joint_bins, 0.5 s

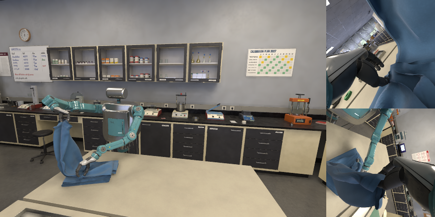R joints 107 16 -68 26 117 -99 -106, 612 -150 439, 36 24 -90, -49 87 4, 1, tips 15 36 125, 22 52 126, 5 53 127. L joints 50 4 -46 54 12 -31 25, 675 28 79, 35 -13 -93, -87 33 -38, 35, tips 15 -21 124, 21 -71 125, 4 -71 125. Torso joints 357. Base. Camera 1535 862 778, -96 -23 -18, -24 97 1

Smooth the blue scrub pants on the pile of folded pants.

128 128 128 128 128 128 128 0 128 128 128 128 128 128 128 128 128 131 122 130 112 122 144 129 91 128 126 128 128 128 128 128 128 128 128 128 128 128
